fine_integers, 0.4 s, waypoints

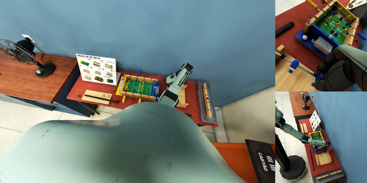R 668 -138 99, 5 -34 -94, -15 93 -34, 6, tips 19 42 148, 31 67 151, 8 68 149, -13 52 68. Base. Head 20 62. Camera 91 22 912, 44 16 -88, 34 -94 0
66780,-13800,9887,-2481,30600,-5362,580,1891,4219,14817,3141,6661,15079,758,6757,14941,-1339,5221,6761,0,0,0,3497,10834

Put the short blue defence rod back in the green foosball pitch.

66781,-13779,9945,-2487,30573,-5358,0,2140,6101,14141,2863,5504,14658,719,5979,14563,-1338,5230,6763,2,-1,-2,3495,10833
